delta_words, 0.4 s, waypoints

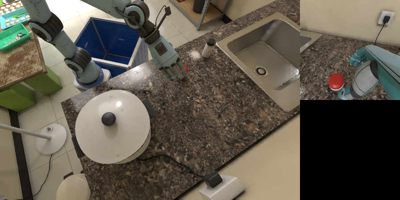R 108 524 407, 42 89 19, 41 0 -91, 88, tips 18 3 148, 25 109 149, 5 108 149, -15 109 145, -33 111 128. Camera 649, -2 91 41, 100 3 0

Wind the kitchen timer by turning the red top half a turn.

R right 11 down 18 away 11 ccw 6 tipright 1 close 1t500500500i500500500m500500500r500500500l500500500
